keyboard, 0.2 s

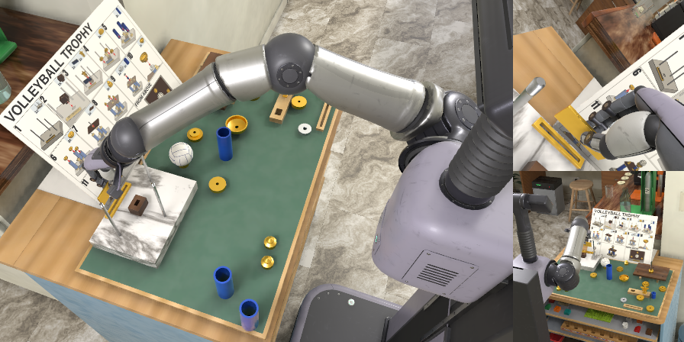R -311 749 480, 0 100 -1, -94 0 33, 0, tips 13 33 104, 19 45 105, 6 45 105, -8 36 47. Base. Camera 866, 0 83 56, 100 1 0

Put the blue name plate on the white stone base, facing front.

> d1 f11
